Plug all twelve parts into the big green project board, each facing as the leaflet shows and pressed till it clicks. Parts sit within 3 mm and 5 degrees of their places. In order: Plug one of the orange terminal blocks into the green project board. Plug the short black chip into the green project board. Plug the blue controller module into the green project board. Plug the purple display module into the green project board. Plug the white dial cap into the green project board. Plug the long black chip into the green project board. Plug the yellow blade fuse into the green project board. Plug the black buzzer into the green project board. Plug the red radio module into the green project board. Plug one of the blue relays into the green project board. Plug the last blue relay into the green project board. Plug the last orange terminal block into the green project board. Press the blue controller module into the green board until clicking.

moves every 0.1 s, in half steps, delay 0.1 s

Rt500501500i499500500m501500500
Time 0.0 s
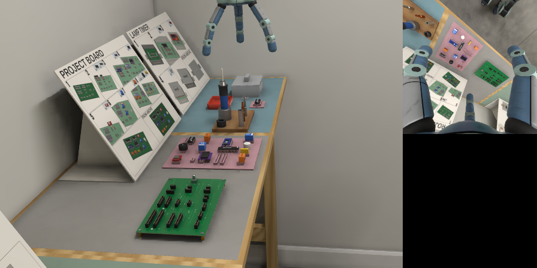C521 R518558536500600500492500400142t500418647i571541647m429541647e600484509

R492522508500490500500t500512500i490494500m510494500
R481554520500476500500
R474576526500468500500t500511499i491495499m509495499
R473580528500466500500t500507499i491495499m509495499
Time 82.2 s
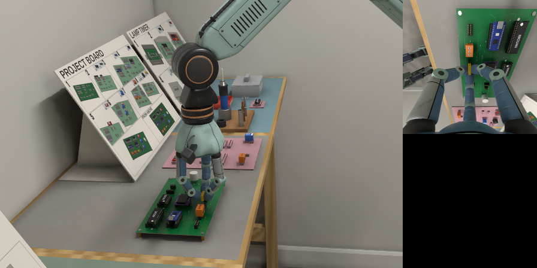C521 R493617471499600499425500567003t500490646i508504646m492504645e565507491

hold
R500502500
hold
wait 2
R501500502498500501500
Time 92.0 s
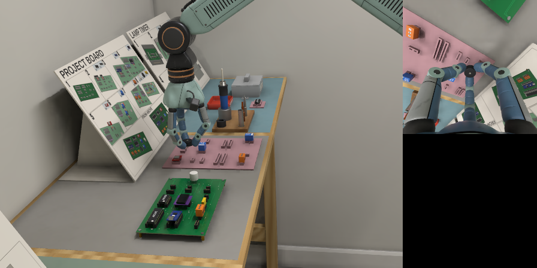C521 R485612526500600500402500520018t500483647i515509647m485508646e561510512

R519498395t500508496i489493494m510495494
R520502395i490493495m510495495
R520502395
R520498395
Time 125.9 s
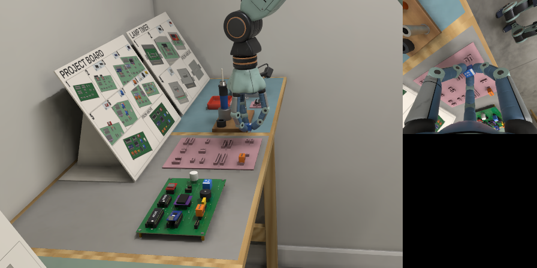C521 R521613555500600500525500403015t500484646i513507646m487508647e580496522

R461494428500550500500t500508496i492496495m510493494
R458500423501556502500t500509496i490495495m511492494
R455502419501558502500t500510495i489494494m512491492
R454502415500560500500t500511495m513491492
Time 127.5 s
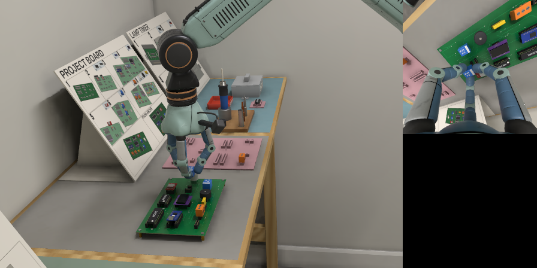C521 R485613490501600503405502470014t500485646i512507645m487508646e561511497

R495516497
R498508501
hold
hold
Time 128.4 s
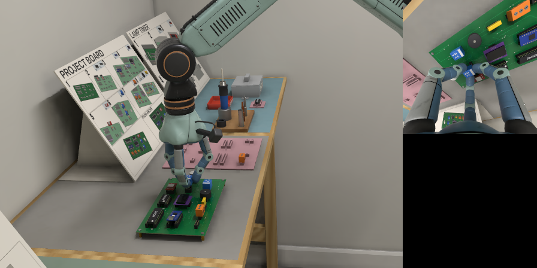C521 R485616489501600503405501470014t500485646i512507645m487508646e560512497

R500502500
R500506500499500498500i490494495m512489492
R500506500
R500504500
hold
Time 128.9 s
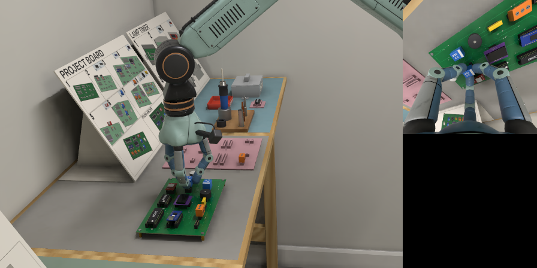C521 R485617489502600502405502470014t500484646i512507645m487508646e559512497

hold
R500508500
R500514500
R500518500
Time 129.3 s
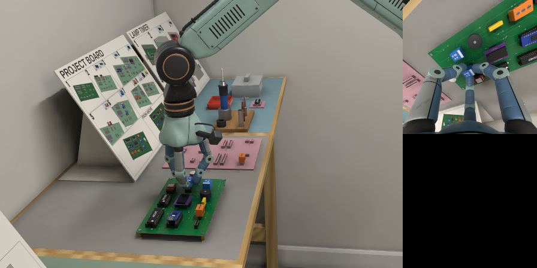C521 R485618489501600502405502470014t500484646i512506645m487508646e559513497

R500522500
R500522500
hold
R500510500i492495496m511489493
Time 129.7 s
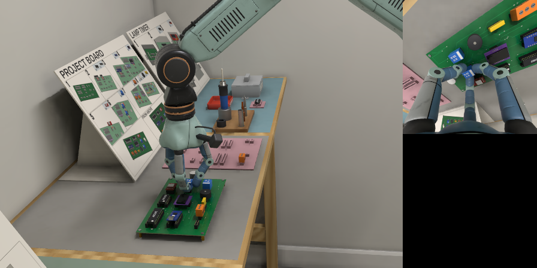C521 R485619489501600502405502470013t500485646i512506645m487507646e559513497

R500504500
hold
R501504502
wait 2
R500502500t500506497i496498498m506494497
R500500500t500501500i499500500m501500500
Rt500498500i502501500m498501500
R500498500
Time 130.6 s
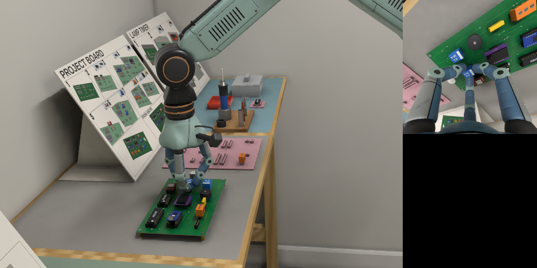C521 R485619489501600502405502470016t500483647i513507646m486509646e559513497

R500492500
R500484500
R500476500
R502472501
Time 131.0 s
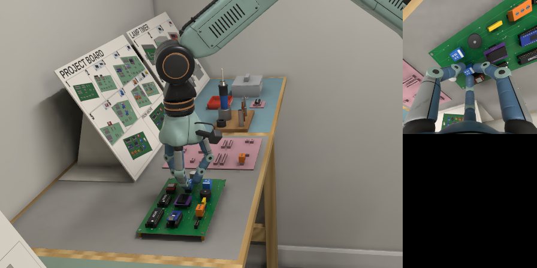C521 R485615489501600502405502470018t500482646i514507645m484509646e560512497

R512482513i501501500
R524490527t500499500i502501501
R537496544m500501500
R549496557498500501500i502501501
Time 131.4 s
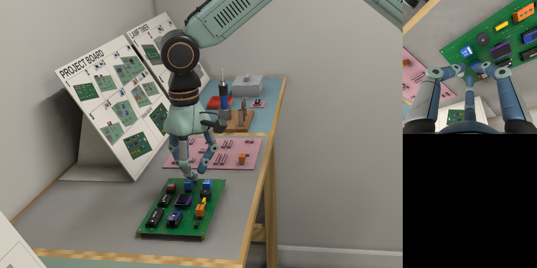C521 R489613494501600502405502470020t500482646i515508646m484509646e564507499

R558498567
R562498572m499500500
R564496572498500501500
R562496572
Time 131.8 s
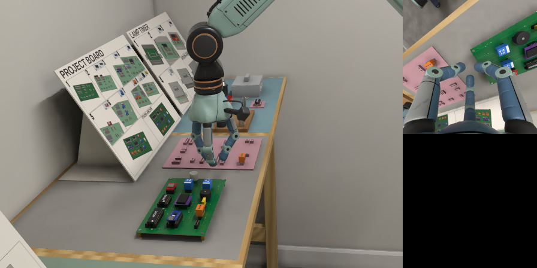C521 R502612509500600500405500470021t500481646i516509646m484509646e573499506

R554502566
R545510558
R534514540500500500500
R526516526
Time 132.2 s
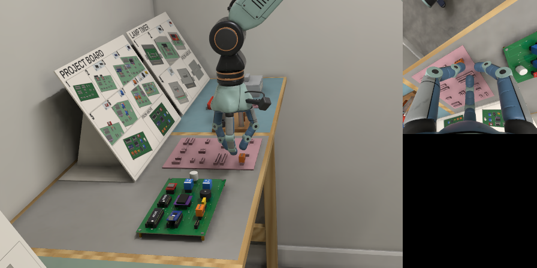C521 R512613521500600500405500470021t500481646i516509646m484509646e578495510

R514512515
R507510509
R503506503
R501504502
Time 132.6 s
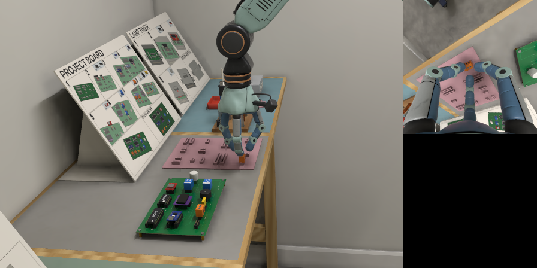C521 R515616524500600500405500470021t500481646i516509646m484509646e578495511

R500502500
hold
hold
Rt500496500i504503500m496502500
hold
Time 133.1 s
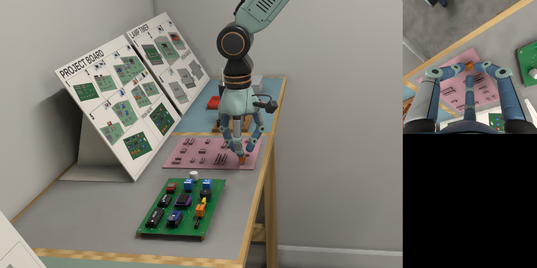C521 R515616524500600500405500470022t500481646i516509646m484509646e578495511

hold
hold
R500506500
R501518502
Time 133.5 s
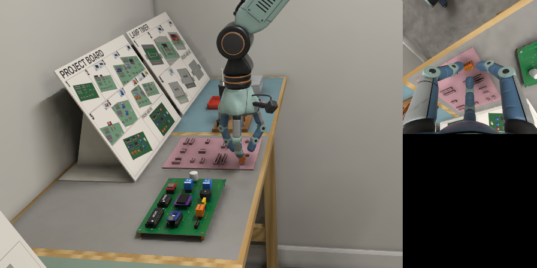C521 R515617524500600500405500470030t500477646i520512646m480511646e578495511

R501526502
R500522500
R499514498
hold
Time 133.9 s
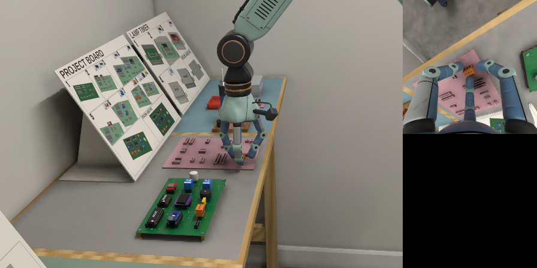C521 R515621524500600500405500470030t500477646i520512646m480511646e576497512

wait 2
Rt500504500i496498500m504498500
hold
Rt500504500i496498500
Rt500504500i496498500m504498500
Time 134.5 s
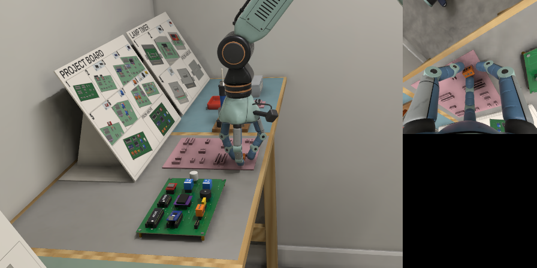C521 R515621524500600500405500470024t500481646i517510646m483510646e575497512

Rt500504500i496498500m504498500
Rt500504500i496498500
Rt500504500i496497500m504498500
Rt500499500i496497500m499500500
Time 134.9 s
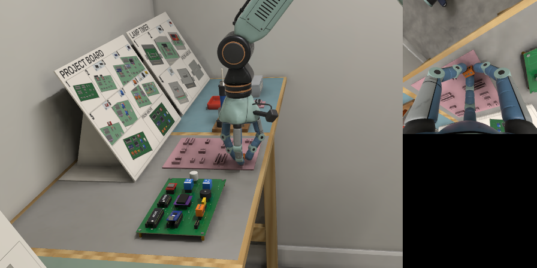C521 R515621524500600500405500470016t500485646i514508646m486508646e575497512

R500496500t500499500i498499500m499500500
R500488500t500504498i495497497m505497497
R500478500500498500500t500509496i491495494m511494494
R500466500
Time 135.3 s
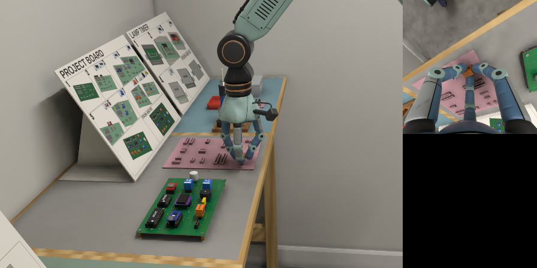C521 R515620524500600500405500470014t500485647i511506647m486508646e576497512

R500468500i493496496m509494496
R500484500
hold
hold
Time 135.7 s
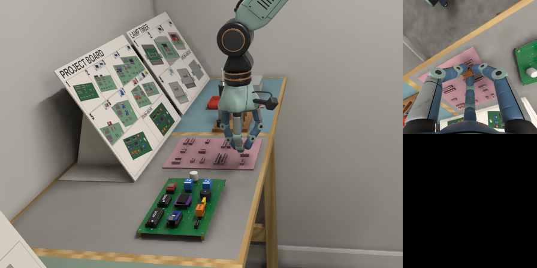C521 R515614524500600500405500469010t500486646i510506645m488508646e579495511

hold
R496490485
R488482466502500499500t500508497i493496496m509494495
R482484445
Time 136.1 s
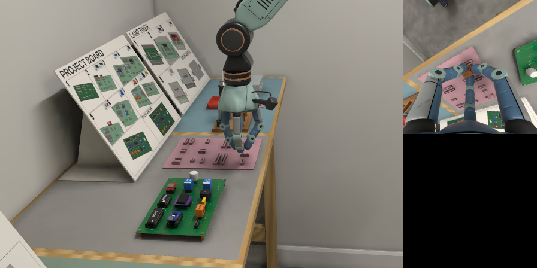C521 R514614523500600500405500469010t500486646i510506645m488507646e579494511

R476492430502500499500m510493494
R471498419501500498500t500508496i492495495
R469502411501502498500
R468502407502502499500t500509496
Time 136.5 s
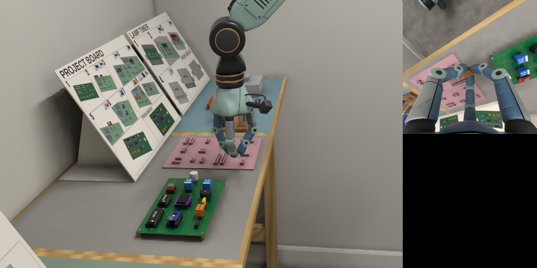C521 R510611508501600502405502469010t500487646i510506645m488507646e577495505

R468502407502500499500t500509495i491495495m511492493
R467498410502500499500
R467498412502500499500t500510495m512492493
R468498409502500499500i490495494
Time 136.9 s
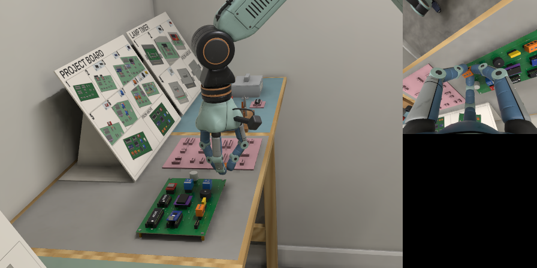C521 R502612489502600504405503470010t500487646i510506645m488507646e572500497

R470500409502500499500
R469500411502500499500
R467500412502500499500
R470502421502500499500
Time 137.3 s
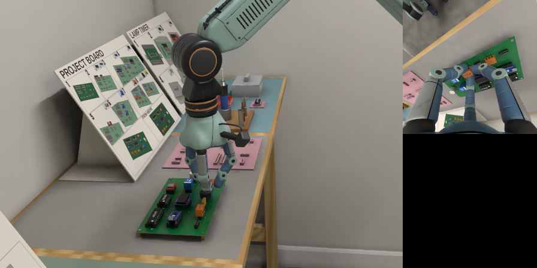C521 R496611469503600507405505470009t500487646i509506645m488508646e566506488

R473504435
R480508452501500502500
R489514468
R495518483500500500500
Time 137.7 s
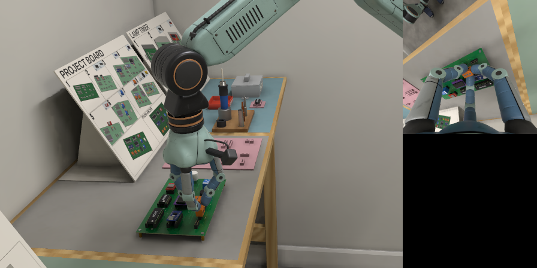C521 R490612454503600508405505470009t500487646i509506645m488508646e561514480

R498518492i491495495m512491492
R499514498
R500508500
hold
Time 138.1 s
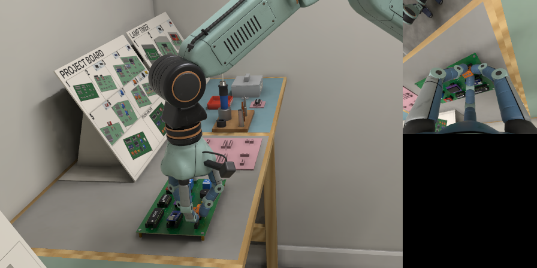C521 R489616452503600508405506470009t500487646i509505645m488508646e559517478

R498500501
R498500501
hold
hold
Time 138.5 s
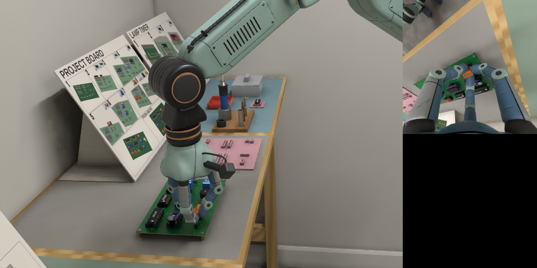C521 R489616452503600508405505470009t500487646i509505645m488508646e559517478

hold
R500500500502500499500i491496496m511490493
R500502500502500501500
R502504499502500501500
R502506499
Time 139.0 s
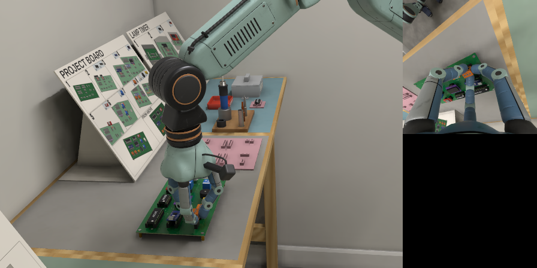C521 R489617452503600509405505470009t500487646i509506645m488507646e559517478

R500506500
hold
R501502502
hold
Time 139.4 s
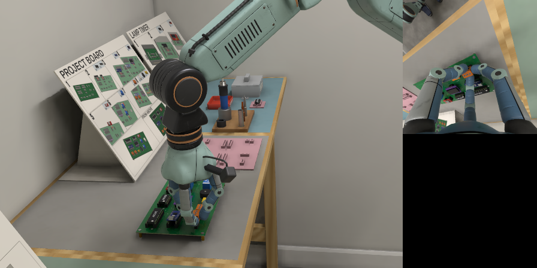C521 R489617452503599510405505470009t500487646i509506645m488507646e559518478

hold
hold
R500508500499498498500
R500514500
R500518500499498498500
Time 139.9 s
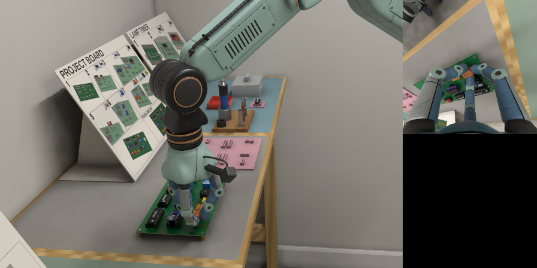C521 R489618452503599510405506470009t500487646i509506645m488507646e559518478

R500524500
R500522500
R501516502
R501510502i491494494m512493494
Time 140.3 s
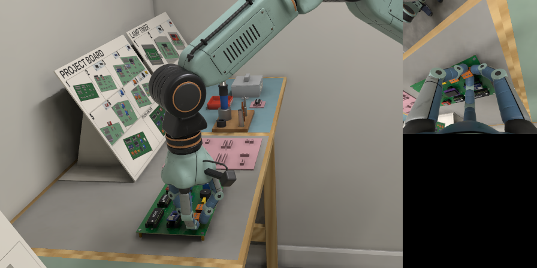C521 R489619452503600509405506469009t500487646i508505645m488507645e558519478

R501504502
R501504502
hold
hold
R500502500t500505498i495497497m506496497
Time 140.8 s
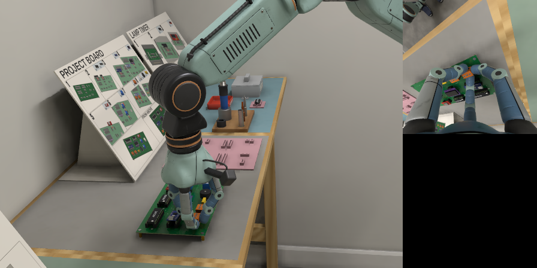C521 R489619452504599509405506469009t500487646i509505645m488508646e558519478

R500500500t500499500i499500500m500499500
R500500500t500498500i502501500m498501500
R500498500t500496500i503502500m497502500
R500490500t500493500i508505500m493504500
R500482500t500492500i509505501m492504500
R500476500t500495500m495502500
